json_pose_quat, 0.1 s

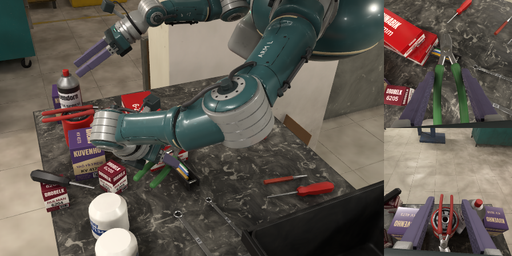R 537 137 241, 65 53 -55, 64 -77 0, 48. L 245 278 142, -8 -66 -74, -99 12 0, 50. Camera -33 851 669, 28 -77 -57, -93 -36 2
{"right": {"position": [0.537, 0.137, 0.241], "rotation": [0.161, -0.827, -0.298, -0.448], "gripper": 0.048}, "left": {"position": [0.245, 0.278, 0.142], "rotation": [0.268, 0.618, -0.700, 0.236], "gripper": 0.050}}

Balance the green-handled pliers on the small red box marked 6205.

{"left": {"position": [0.254, 0.291, 0.145], "rotation": [0.264, 0.631, -0.688, 0.242], "gripper": 0.040}}
